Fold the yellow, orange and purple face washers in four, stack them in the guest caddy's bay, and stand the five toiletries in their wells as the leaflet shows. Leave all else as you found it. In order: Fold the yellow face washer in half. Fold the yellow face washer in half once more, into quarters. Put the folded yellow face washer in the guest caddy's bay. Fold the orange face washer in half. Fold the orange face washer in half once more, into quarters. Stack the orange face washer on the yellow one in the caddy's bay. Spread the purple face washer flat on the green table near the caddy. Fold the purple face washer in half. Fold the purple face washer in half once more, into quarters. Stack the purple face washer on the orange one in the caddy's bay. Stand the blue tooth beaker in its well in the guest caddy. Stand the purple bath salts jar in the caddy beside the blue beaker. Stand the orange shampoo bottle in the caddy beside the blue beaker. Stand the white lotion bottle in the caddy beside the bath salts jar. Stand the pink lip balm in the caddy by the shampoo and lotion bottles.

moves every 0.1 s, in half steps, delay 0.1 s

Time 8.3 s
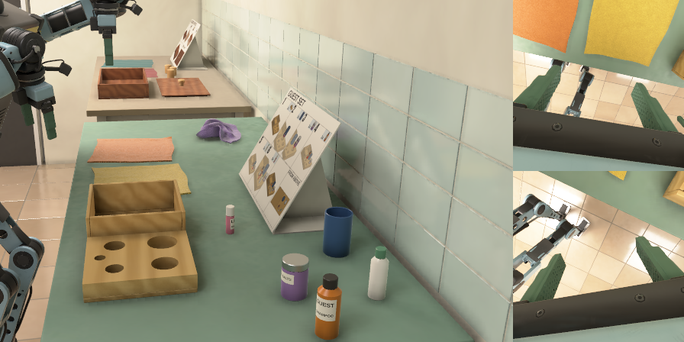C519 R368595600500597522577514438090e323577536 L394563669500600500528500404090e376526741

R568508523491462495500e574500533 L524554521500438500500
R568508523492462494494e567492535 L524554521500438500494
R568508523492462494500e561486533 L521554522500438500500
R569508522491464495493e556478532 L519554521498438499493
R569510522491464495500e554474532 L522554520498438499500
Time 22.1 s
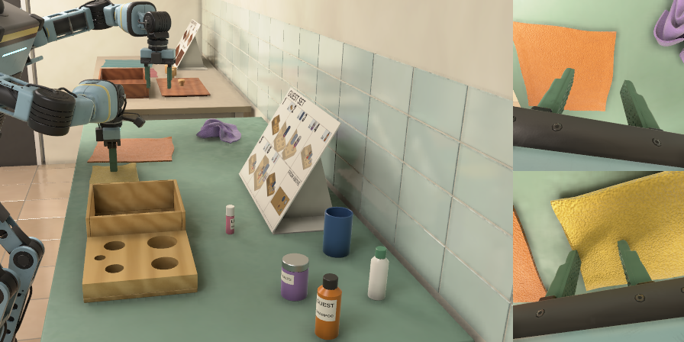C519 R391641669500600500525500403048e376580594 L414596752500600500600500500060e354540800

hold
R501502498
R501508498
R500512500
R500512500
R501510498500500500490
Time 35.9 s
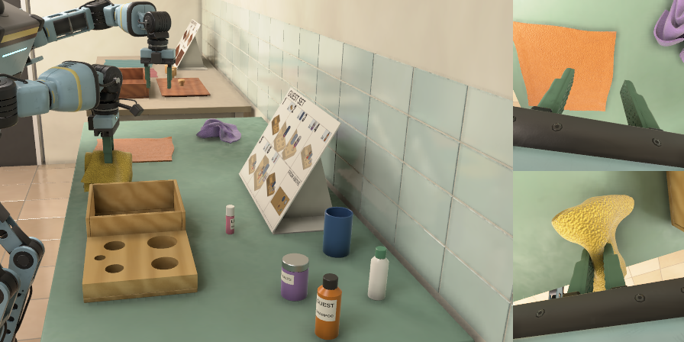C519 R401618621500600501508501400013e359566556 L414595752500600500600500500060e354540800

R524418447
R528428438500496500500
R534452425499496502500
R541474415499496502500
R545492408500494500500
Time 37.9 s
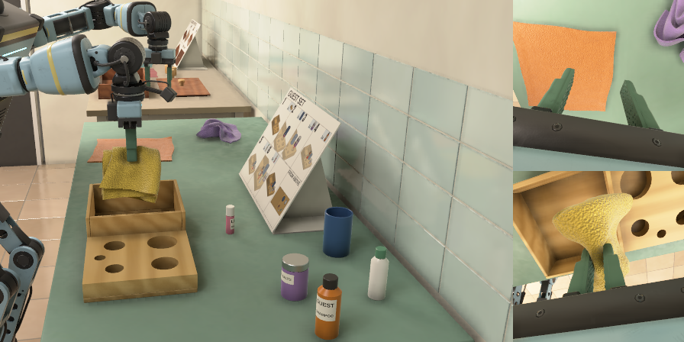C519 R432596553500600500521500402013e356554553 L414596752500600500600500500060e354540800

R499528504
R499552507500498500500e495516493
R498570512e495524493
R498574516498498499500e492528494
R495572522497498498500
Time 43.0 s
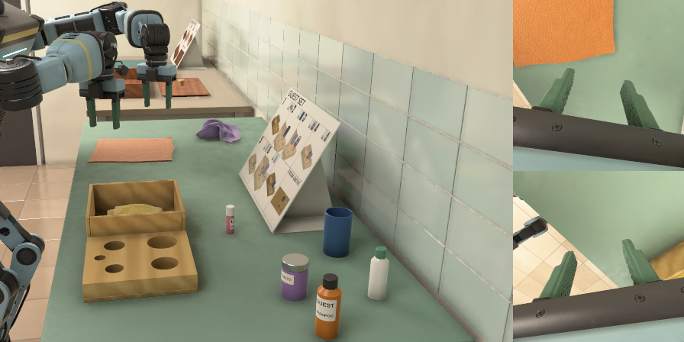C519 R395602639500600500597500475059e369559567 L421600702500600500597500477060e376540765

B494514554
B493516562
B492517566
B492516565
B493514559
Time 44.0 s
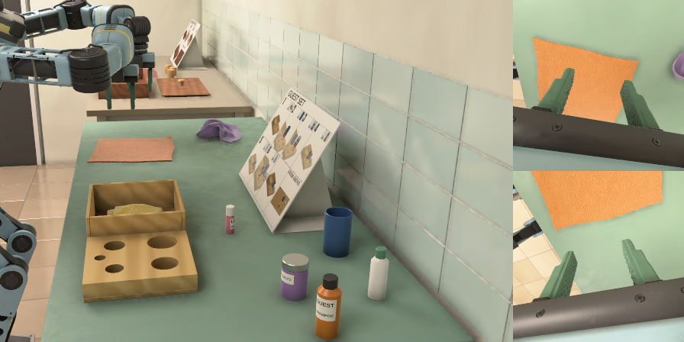C519 R394602694500600500599500512059e395559617 L395600762500600500599500513060e331540804

hold
hold
hold
hold
hold
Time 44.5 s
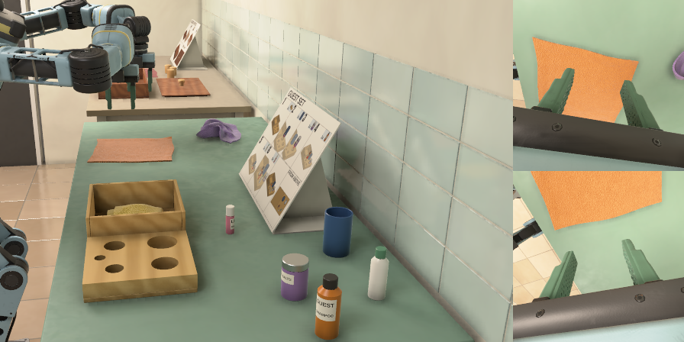C519 R394602693500600500599500512059e395559617 L395600762500600500599500513060e331540804

R512510502500500500497 L508510499500500500496
R525524507 L517524498500500500492
R546544513500498500495 L531544496
R562560516500498500493 L545560495500500500497
R572570516 L553570494
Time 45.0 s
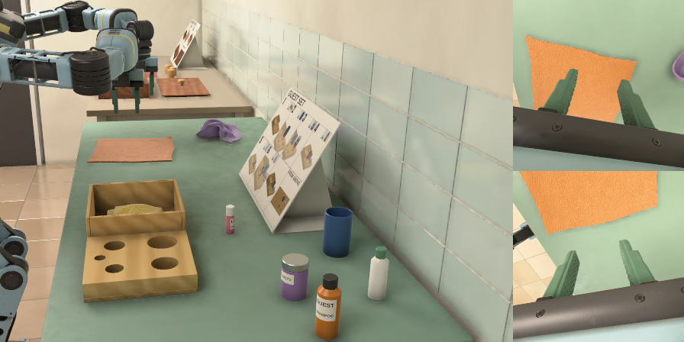C519 R399607695500600500599500512053e395562618 L399605761500600500599500513052e334543801

R575572518500498500497 L553572494500498500497
R576572520 L553572494
R572570519 L552572495
R558570513e499522530 L542570495
R543566511 L531564496
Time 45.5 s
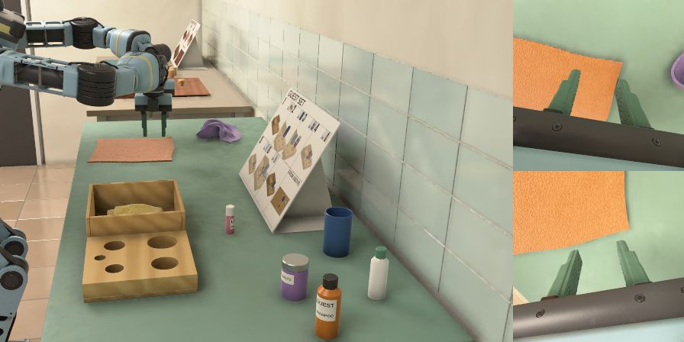C519 R419626699499600500599501514046e395570626 L413625759499600500599501514046e343557787

R523558506 L517558498
R509550502 L506552499
R502538501 L502536501
R500524500 L500522500
R500512500 L500512500
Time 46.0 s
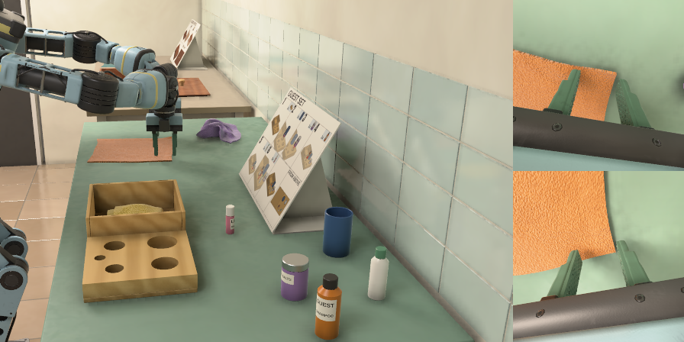C519 R425641701499600500599501514046e394576631 L418640759500600500599500514046e346567779

hold
hold
hold
R500502500 L500502500
R500506500 L500506500
R500512500 L500512500
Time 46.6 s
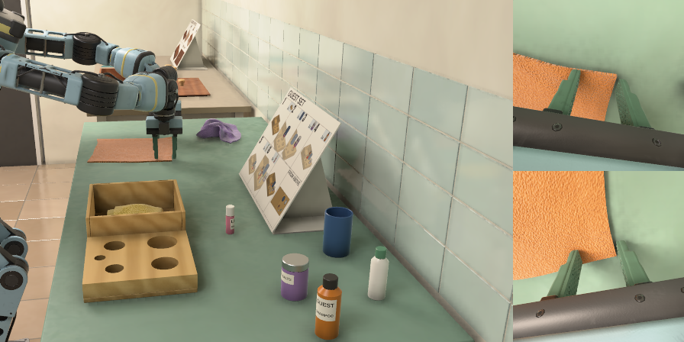C519 R425643701500600500599500513046e394577631 L418642759500600500599500514046e346568779

R500512500 L500512500
R498510499500498500490 L498510499500500500490
R494510498 L494510498
R491508498500500500490 L491510498500500500490
R491508498500500500490 L490508500500500500490
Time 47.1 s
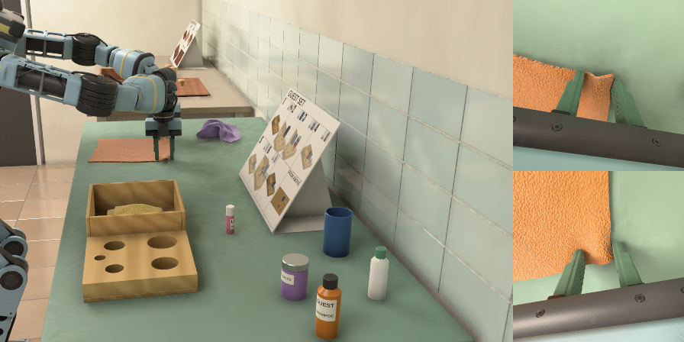C519 R424644701500600500599500514035e394578631 L417643759500600500599500514033e346569779

R490508497500500500490 L488508498500500500490
R491508498498500499490 L490508500500500500490
R490508497498500499490 L490508500500500500490
R494508498500500500492 L493508499500500500492
R494508498500500500493 L493506499499500502493
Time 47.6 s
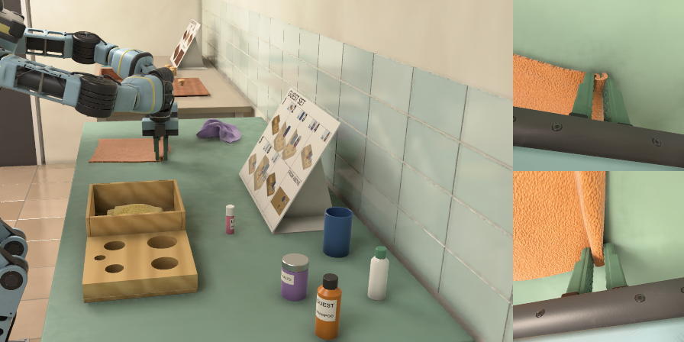C519 R422644700500600500599500514010e394578629 L414643758500600500599500514010e344568782

R497508498500500500495 L494508501499500502495
R496508499500500500495
R497506498
L497508500502500501500
R498508499
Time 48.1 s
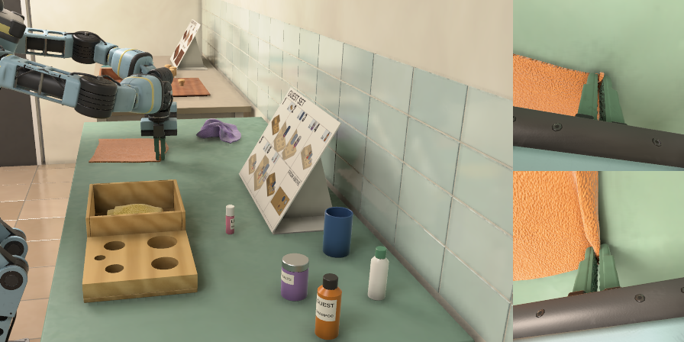C519 R421644700500600501599500514005e394578629 L414643758500600499599500514005e344568784

R498508499499500502490 L497508500502500501490
hold
hold
R494496498498500499500 L490496500500500500500
R487484497500500497500 L484484498500500497500
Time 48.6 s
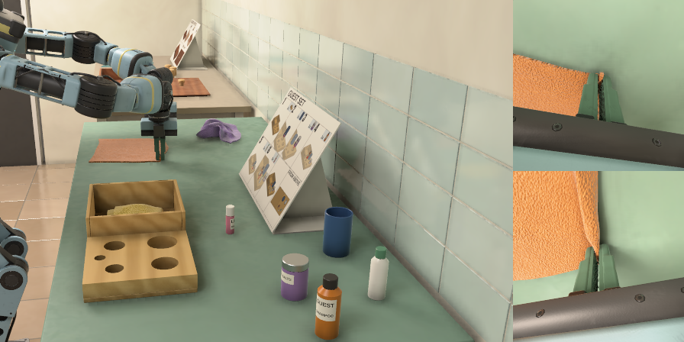C519 R421644700500600500599500514004e394578629 L414643758500600500599500514004e344567783

R478460495501500496500 L477462497501500496500
R469442494499500494500 L470442496501500496500
R461436495499500492500 L460434496501500493500
R454440494500500490500 L451438494500500490500
R443448491503500487500 L442448490501500486500
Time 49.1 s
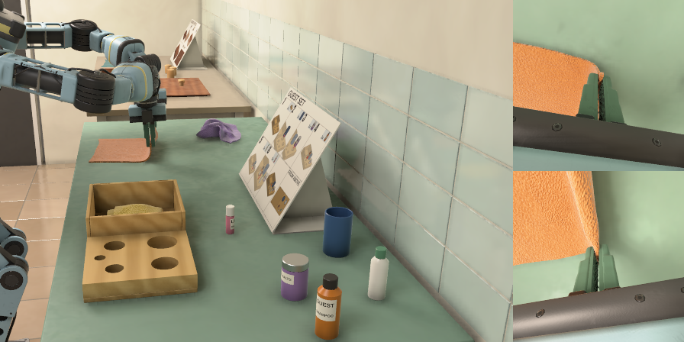C519 R413631699506600500599494514004e394574624 L405630757506600501599494514004e339558795

R435458489502500481500e500480474 L433458488504500482500
R427476488503500480500e500486484 L427476488503500480500
R426492490502500478500 L426494487503500480500
R426514490502500478500 L427514488503500480500
R432530489503500480500 L432528489503500480500
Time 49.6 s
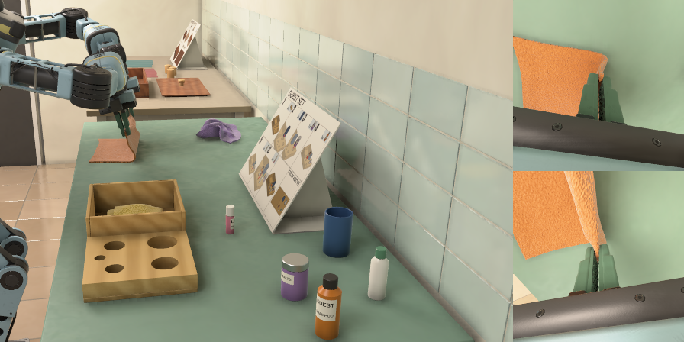C519 R394623697525597503596475514004e394570619 L386623754524597504596475514004e328549809

R443540491502500484500 L442536490502500484500e480514522
R454540494502500488500 L452540490502500488500e490520510
R461540495502500491500 L461540492501500493500e494524508
R468538495501500493500 L469538494501502493500e495526506
R475532496501500496500 L475532496501502496500e496524505
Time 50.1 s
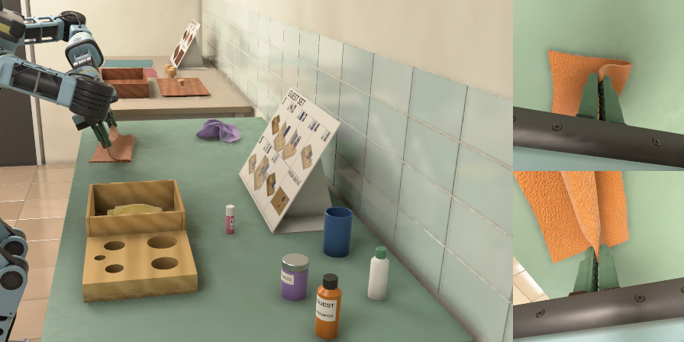C519 R380634695537593505592463513004e393578622 L372633752536593505592464513004e323553815

R486516499 L487516497501500496500e499512502
R491510498 L493510499
R498504499498500499500
hold
R502500501 L500500500
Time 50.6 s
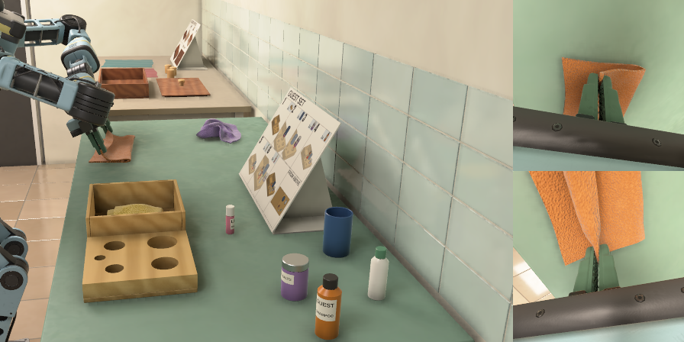C519 R377637694538592505591461513004e392582623 L370636752538592505591462513004e323557815

R500500500501500498515 L500500500500500500515
L498500499
R496498499500500500526 L496500499500500500530
R493498499 L493498499
R490496500500500500507 L490496500500500500507
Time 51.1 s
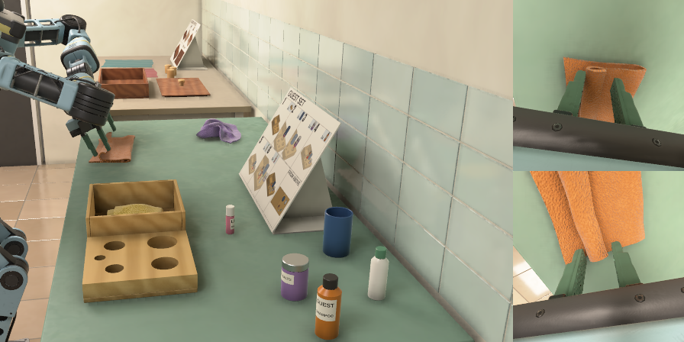C519 R377637694539592505591461513038e392582623 L369636751538592505591462513038e323557815

R486484499 L486484499
R484470498500502500506 L484468498
R490450497502506501500e510468510 L489442501
R494434498502510504507e516438512 L497422508
R506430502502518504500e518418516 L506410515
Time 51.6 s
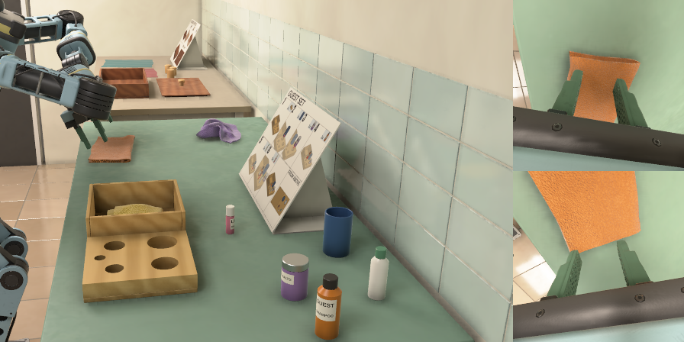C519 R374629694538592505592461510053e393579625 L366626752538592505591461513041e321552817

R515438507503526505510e513426513 L514408524499498502504
R514450518505536509500e509442517 L514422537499496504500
R505462529508544512510e505454532 L511440550498496509503
R495476545508552512500e504458549 L507462565497492513500
R489484555510558513511e500474561 L503476577496490515504
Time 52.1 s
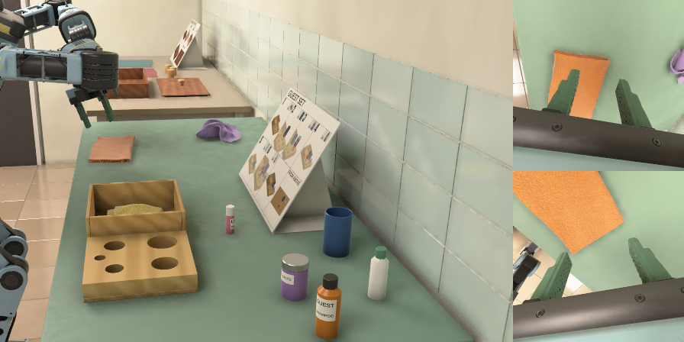C519 R376615698532595499592469478074e397561631 L369606761534594505593466516048e311539822

R486488560510560513500 L499484581495490516500
R483490560510560513510 L499484581496490518503
R483488560512560514500 L499482578496490518500
R483488560512560514510 L498482580496488518504
R483490560510560513500 L498484580496488518500
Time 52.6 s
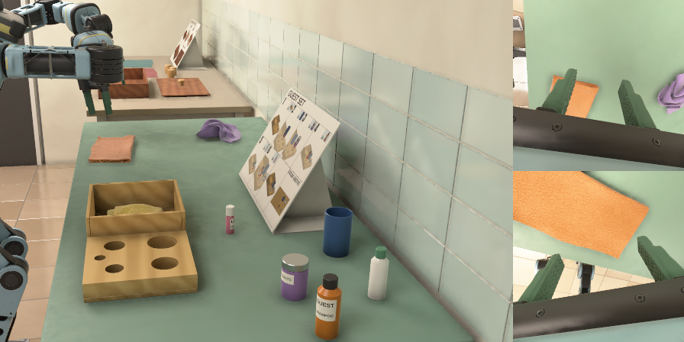C519 R372611715516598494567484428102e396560647 L369601783518598503595482526059e299539828

R484490562510558513505e490504545 L498484580495490516500e482496506
R484490562512556514500 L498484577495490516500e488494503
R487490556511552512500 L498484570496490515500
R489492540508540509500 L500490551498492512500
R493494525505526507500 L501494534499496507500
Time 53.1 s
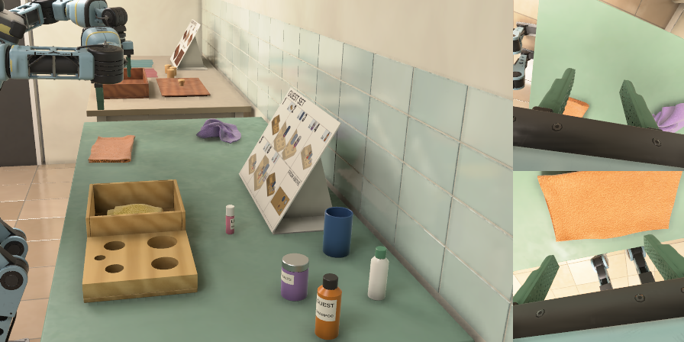C519 R368608731502600498522498403110e393562659 L369596804503600500593498536059e295539830

R497498513503512502500 L500496516
L499498504
hold
R500500500500500500500
R502502501500500500474
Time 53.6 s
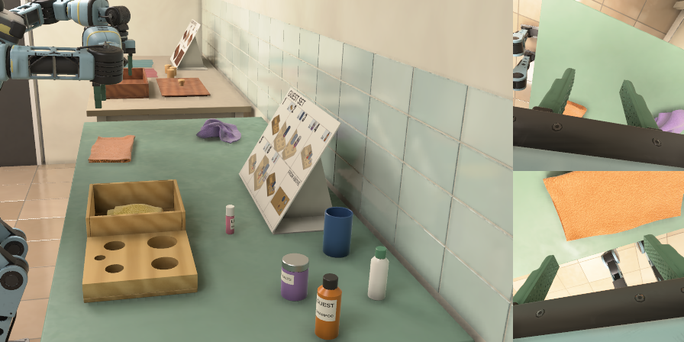C519 R367608734500600500514500401110e393562661 L369596807500600500593500537059e295539830

R503514505
R508528512500500500460
R517548524500500500467
R524566531500500500473
R525576535
